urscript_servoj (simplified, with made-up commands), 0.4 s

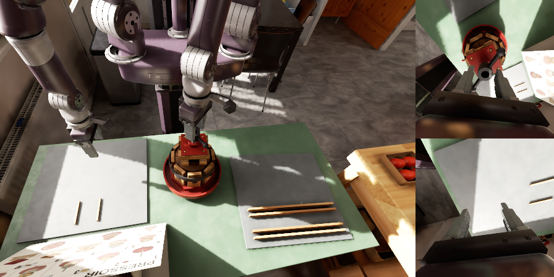R joints 40 15 68 97 -20 0 76, 245 -341 129, 0 0 -100, 100 -9 0, 70. L joints -34 15 29 107 0 29 -96, 345 1 288, 0 0 -100, 76 -64 0, 46. Torso joints 883. Base. Camera 724 -72 760, -58 18 -80, 18 98 9
right: servoj([0.6908, 0.2674, 1.1824, 1.6918, -0.3543, -0.0015, 1.3211])
right: rq_move(65)
left: servoj([-0.5858, 0.2559, 0.5106, 1.8607, -0.0082, 0.5116, -1.6783])
left: rq_move(130)
set_torso([0.883])
set_base([0.000, 0.000, 0.0000])

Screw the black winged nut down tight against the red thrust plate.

right: servoj([0.6912, 0.2691, 1.1810, 1.6916, -0.3545, -0.0012, 1.3209])
left: servoj([-0.6104, 0.3001, 0.4631, 1.7804, -0.0122, 0.6030, -1.6512])
left: rq_move(254)
